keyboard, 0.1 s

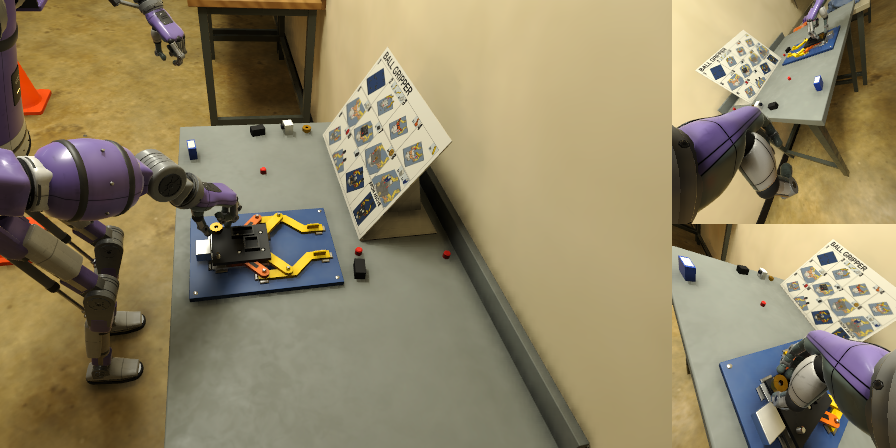R -183 675 655, 0 100 0, 69 0 73, 28, tips 14 25 124, 24 69 125, 6 68 125, -10 40 66. L -415 618 1230, -1 100 -1, -84 -1 54, 17, tips 17 -25 107, 17 -69 108, 6 -44 74, -10 -40 66. Base. Camera 1575, 7 70 71, 100 -10 0

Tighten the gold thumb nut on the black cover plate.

R> q7 x1 thumb 1 0 0
